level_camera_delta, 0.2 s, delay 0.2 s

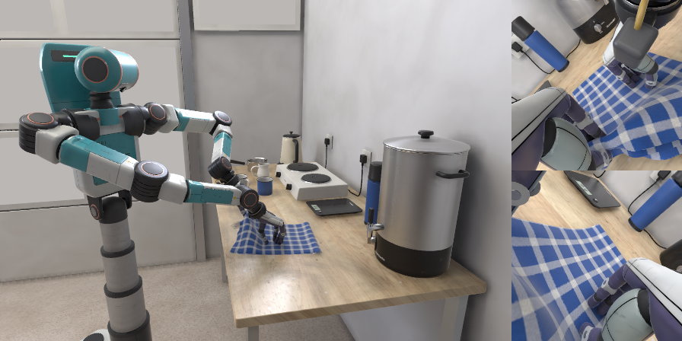R 47 582 1091, -1 100 0, 91 1 41, 20, tips 15 29 121, 21 64 123, 4 64 122, -12 66 120, -28 68 108. L -37 527 1200, 3 100 0, -100 3 7, 3, tips 15 -34 123, 21 -53 120, 4 -52 123, -13 -49 121, -27 -51 106. Camera 1478, -1 28 96, 100 2 0

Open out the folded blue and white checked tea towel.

R499504500500500500486t501510498i500494499m500499500r500494500l500494500 L494482504500500500497t502483494i499509497m500503498r500502498l500499501
